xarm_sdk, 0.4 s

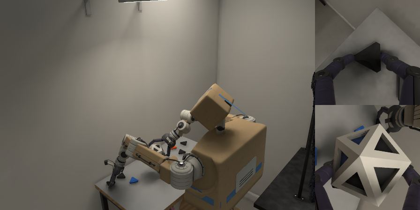R 446 32 166, 47 60 -65, 61 32 73, 87, tips 0 -52 145, 0 52 146. L 587 283 20, 30 34 -89, 72 -69 -2, 45, tips 0 30 146, 0 -31 146. Base. Camera -529 935 1020, 67 -64 -38, -71 -70 -5
right.set_servo_cartesian([446.5, 31.5, 165.6, 132.0, -12.4, 131.0])
right.set_gripper_position(584)
right.move_thumb(0.0, -51.7, 145.0)
right.move_index(0.0, 51.6, 146.0)
left.set_servo_cartesian([586.8, 282.8, 20.4, -178.9, -27.0, 45.7])
left.set_gripper_position(302)
left.move_thumb(0.0, 30.4, 145.9)
left.move_index(0.0, -31.0, 146.3)
base.move(0.0, 0.0, 0.0)

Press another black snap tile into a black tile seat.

right.set_servo_cartesian([446.5, 31.3, 165.9, 132.0, -12.4, 131.0])
right.set_gripper_position(485)
right.move_thumb(0.0, -23.7, 143.0)
right.move_index(0.0, 1.2, 135.3)
left.set_servo_cartesian([581.1, 277.3, 50.5, -180.6, -25.1, 46.9])
left.set_gripper_position(190)
left.move_thumb(0.0, 21.4, 143.9)
left.move_index(0.0, -16.5, 143.2)
base.move(0.1, 0.0, 0.0)
